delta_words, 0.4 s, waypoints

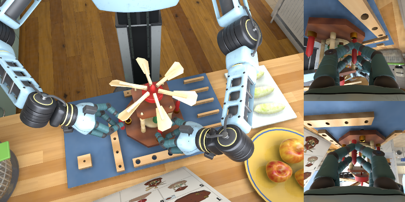R -112 641 301, 74 65 14, -19 1 98, 0, tips 19 -4 131, 19 7 131, -19 12 131, -19 -13 131. L 36 644 264, -66 66 36, -47 1 -88, 0, tips 19 5 130, 19 -6 130, -19 -12 131, -19 13 131. Base. Camera 738, 0 86 51, 100 0 0

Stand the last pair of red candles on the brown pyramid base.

R right 10 down 1 away 24 tipaway 0t500506497i500491496m500489496r500511496 L left 2 away 1 tipaway 0t500494497i500510495m500512495r500488495 B500500500
